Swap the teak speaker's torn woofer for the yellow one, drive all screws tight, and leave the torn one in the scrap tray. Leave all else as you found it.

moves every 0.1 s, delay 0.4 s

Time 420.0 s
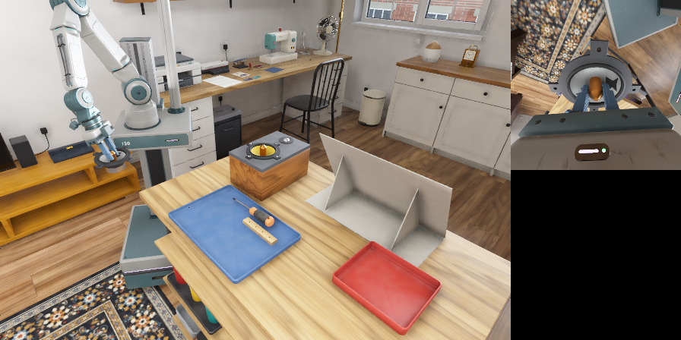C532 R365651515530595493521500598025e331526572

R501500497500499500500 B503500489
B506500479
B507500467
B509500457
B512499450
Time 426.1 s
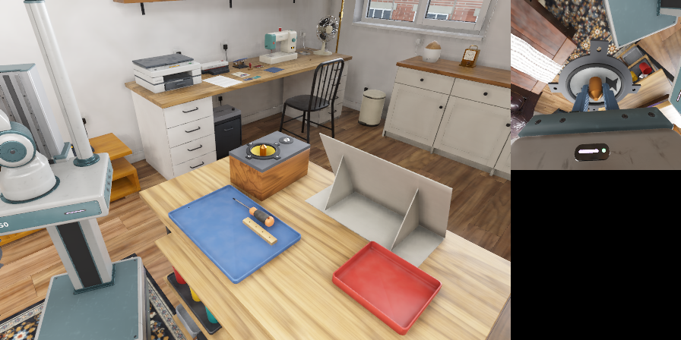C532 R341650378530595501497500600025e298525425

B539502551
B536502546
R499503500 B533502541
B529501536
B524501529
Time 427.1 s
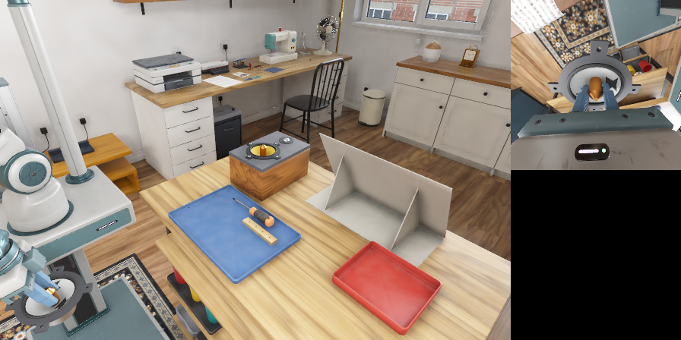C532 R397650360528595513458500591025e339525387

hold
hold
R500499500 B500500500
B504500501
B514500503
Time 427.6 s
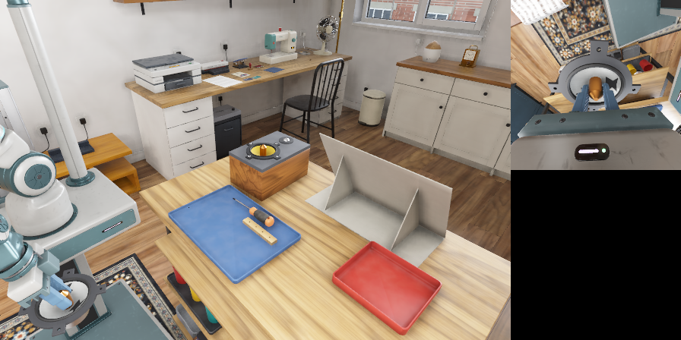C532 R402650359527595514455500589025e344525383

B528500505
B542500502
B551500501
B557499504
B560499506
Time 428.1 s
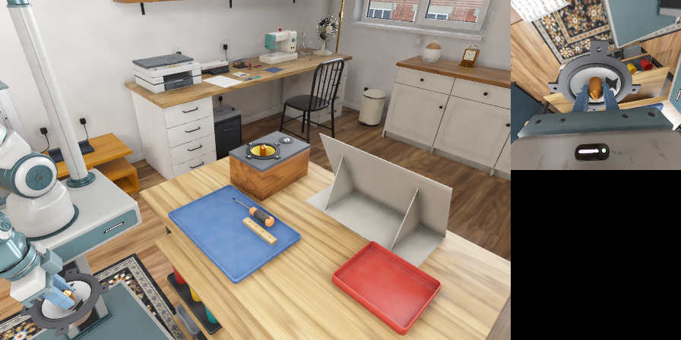C532 R410649355527595514453500588025e349524380

B559499507
B554500509
B546500508
B535499506
B521499502
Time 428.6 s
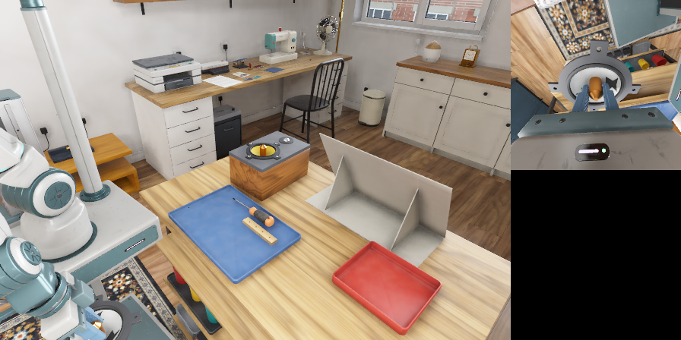C532 R432649336527595515451500587025e373524360

B508499502
hold
hold
hold
hold
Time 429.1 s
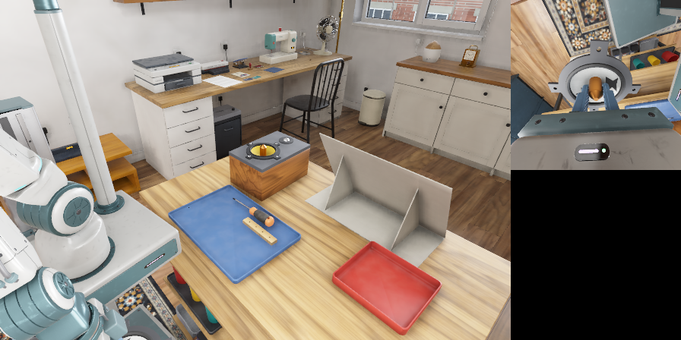C532 R446649326526595515450500587025e386524349

hold
hold
R501499501 B500500500
R508499504500502500500
R517502508499504500500
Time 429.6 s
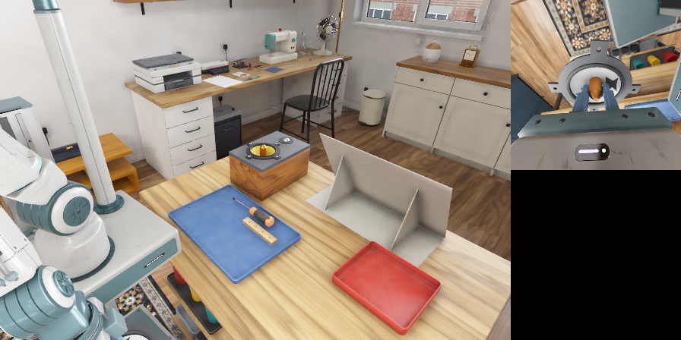C532 R446649327526595515450500586025e386524349

R527504512500505500500
R534503515500504499500
R540502518500504499500
R544502520500504500500
R547503522500504500500
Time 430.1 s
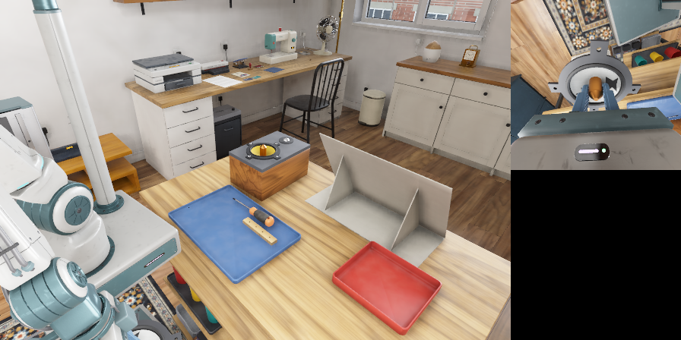C532 R455648331527595514455500589025e391523350

R547503523500504500500
R546503522500505499500
R546502522500505499500
R547503522500504500500
R547503521500504500500
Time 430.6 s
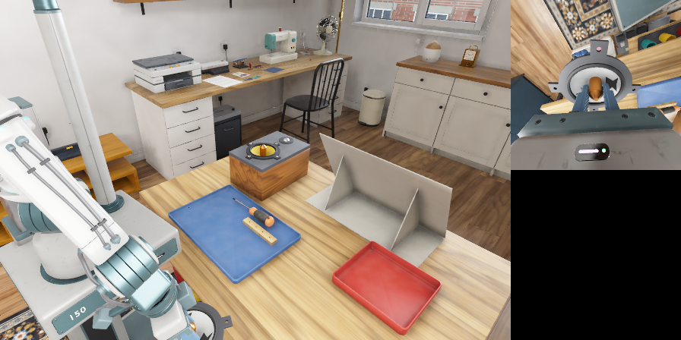C532 R477648341528595511461500592025e407524350

R546503521500504499500
R546502522500504499500
R545501522500504500500
R545502522500504500500
R545502521500505499500
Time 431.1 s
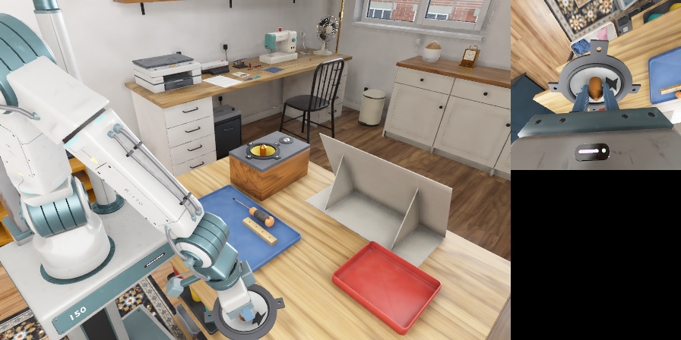C532 R503648353529595509469500595025e427528355

R545502520500505499500
R546503520500504499500
R547504520500504500500
R547504522500504500500
R546503523500504499500
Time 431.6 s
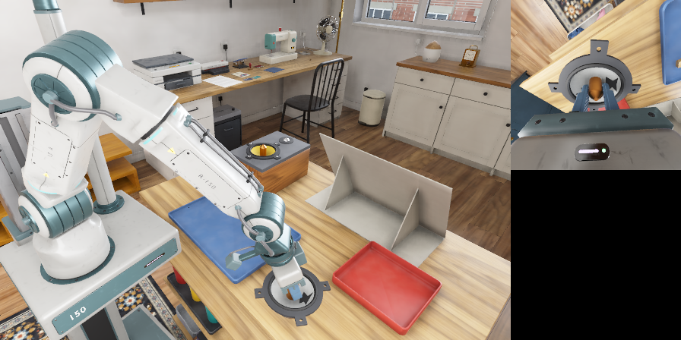C532 R528648364530595506478500597025e445534362

R545503522500504499500
R545504520500505499500
R545506520500505499500
R543506520500504499500
R538507518500504499500
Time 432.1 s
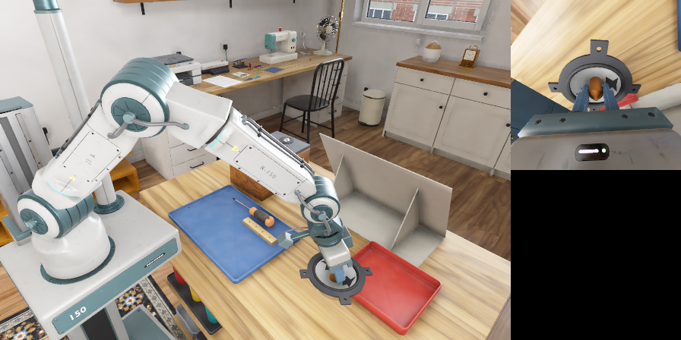C532 R554649376530595504485500599025e462546371

R533508515500504499500
R528507512500504499500
R524505510500504499500
R519504508500504499500
R514504507500504499500
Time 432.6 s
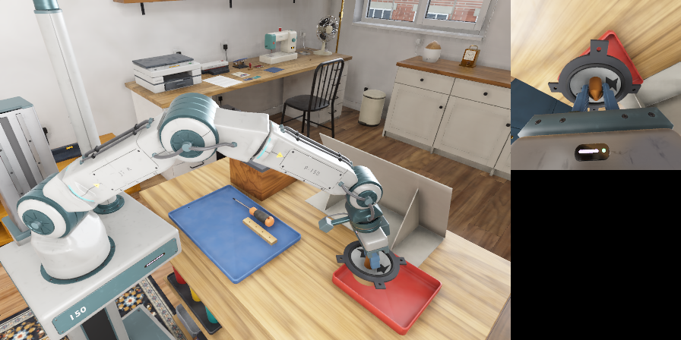C532 R577651386530595501494500600025e477564381

R508504504
R502503501500501500500
hold
hold
hold
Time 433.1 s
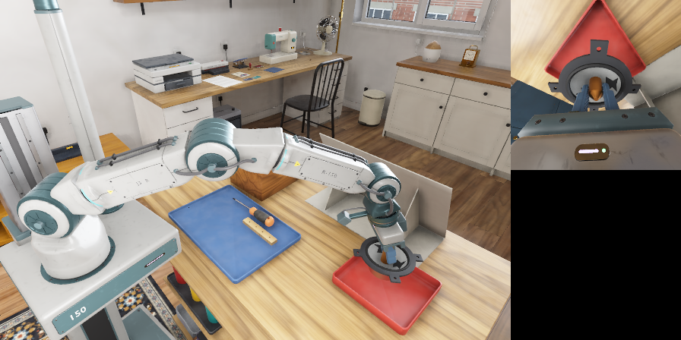C532 R586653390530595499500500600025e483576386

hold
R499503500
R500504501
R500505501
hold
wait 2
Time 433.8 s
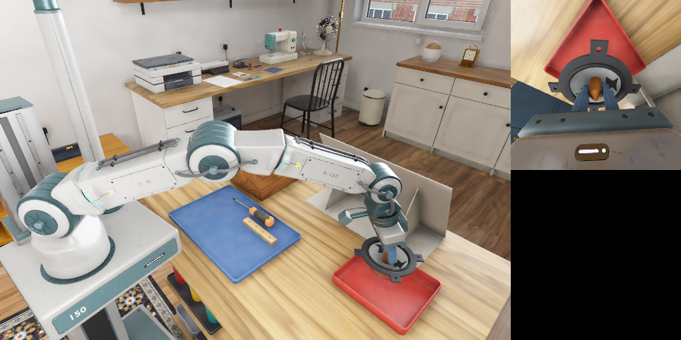C532 R586653390530595499501500600025e483576386

R499510499
R499519499
R498526500
R499526500
R499523501
R499519501
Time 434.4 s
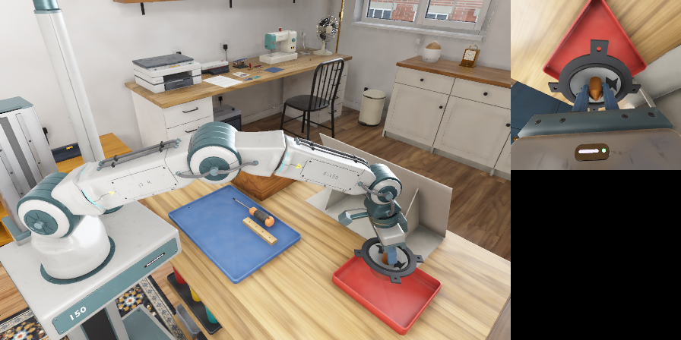C532 R586656390530595499501501600025e484578386

R499514501
R499510501
R499507500
R499506500500500500519
hold
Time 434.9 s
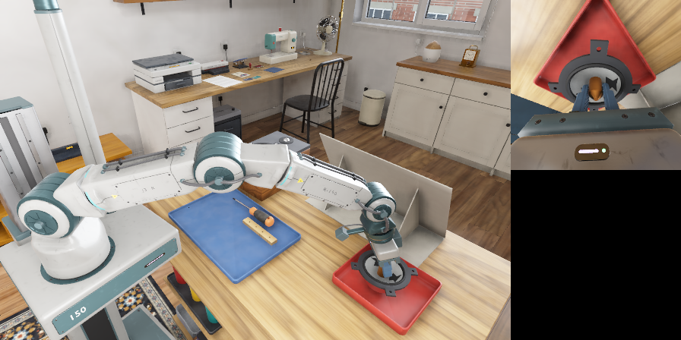C532 R586667390530595499501501600025e485583386

hold
hold
hold
R500505500
hold
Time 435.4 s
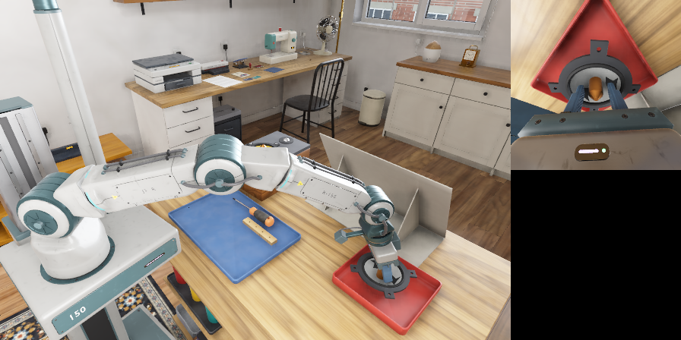C532 R586669390530595499501500600044e485583386

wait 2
R497496499
R493486498
R488476499500500502500
R484470500500500505540
R478466500500500506540
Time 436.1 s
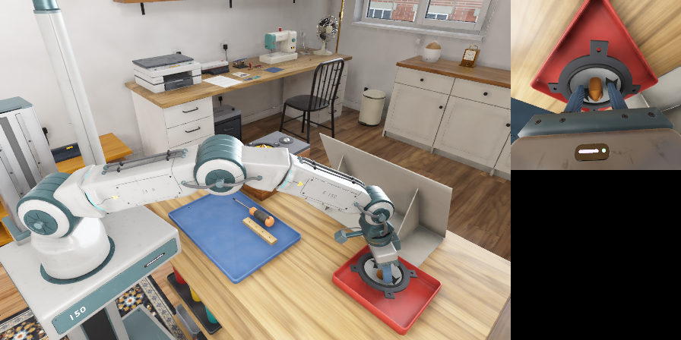C532 R586667390530595499501501600044e485582386

R473464499500500506540
R470463498500500506530
R471464499500500507500
R471465499500500507500
R472466500500500506500
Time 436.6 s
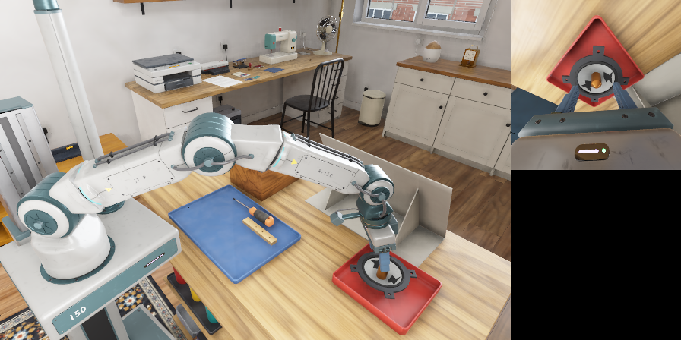C532 R577651390524597499501501600089e478566385

R474470500500500506500
R477475500500500507500
R480479500500500507500
R483482500500500507500
R486487500500500506500
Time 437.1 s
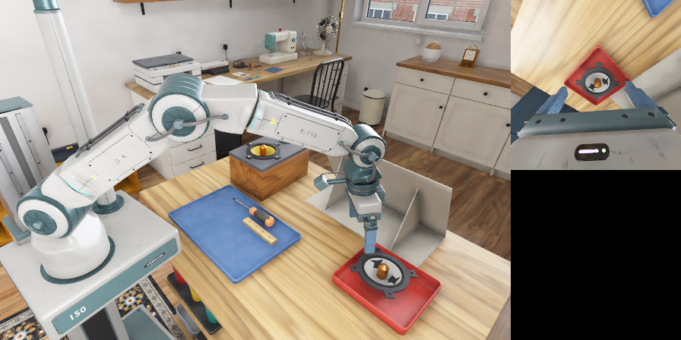C532 R560627390513599499501501600110e467550385

R490492500500500506500
R494498499
hold
hold
hold
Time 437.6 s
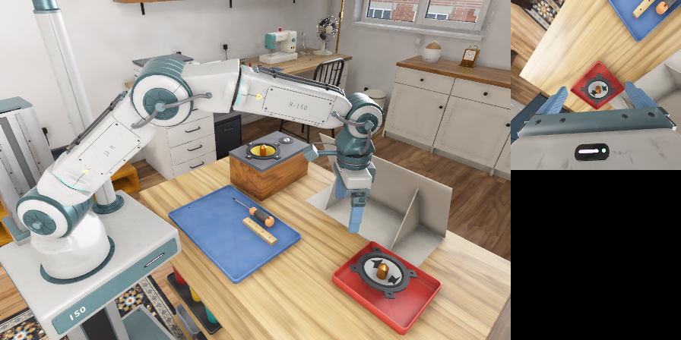C532 R552616390502600499501501600110e464546385

hold
hold
hold
R500505501
hold
R500505500
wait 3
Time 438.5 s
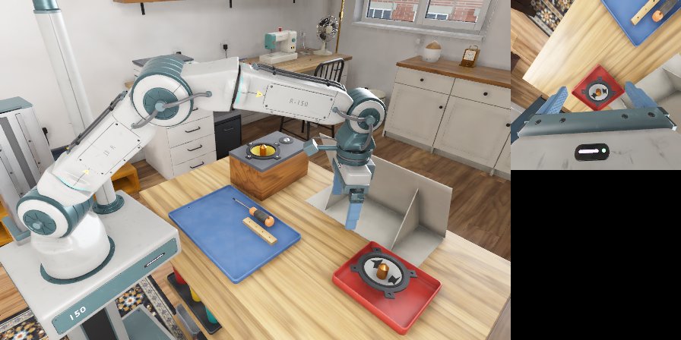C532 R551615390500600499501501600110e464546385

R500505500
hold
hold
hold
hold
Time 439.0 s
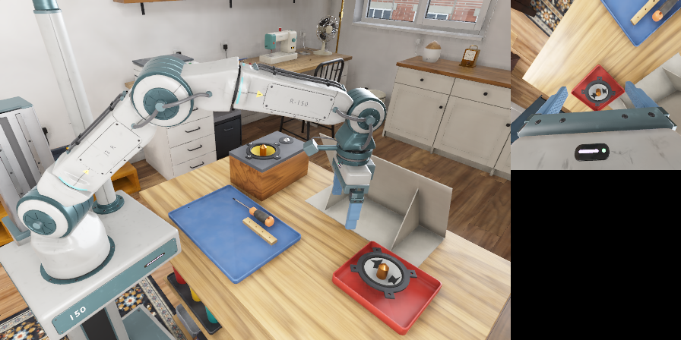C532 R551615390500600499501501600110e464546385

hold
hold
hold
hold
hold
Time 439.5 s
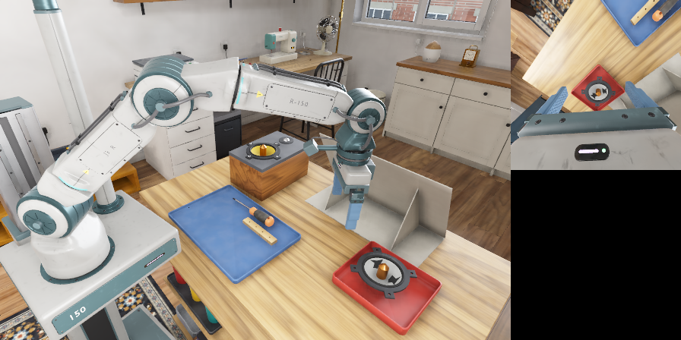C532 R551615390500600499501501600110e464546385

done
